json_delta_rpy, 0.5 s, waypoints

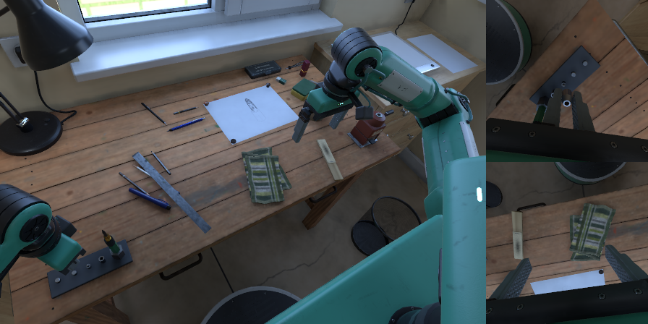R 441 -238 229, 0 0 -100, 0 100 0, 110. L 428 359 102, 0 0 -100, 82 57 0, 16. Base. Camera 158 205 699, 46 -39 -80, -48 -87 14

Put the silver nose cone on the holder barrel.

{"right": {"position": {"x": -0.2, "y": -0.2, "z": 0.2}}, "left": {"position": {"x": 0.3, "y": -8.3, "z": 39.5}, "rotation": {"roll": 0.0, "pitch": 0.1, "yaw": 35.2}, "grip": 0.09}, "base": {"forward": 0.2, "left": -0.2, "turn_left": 0.0}}
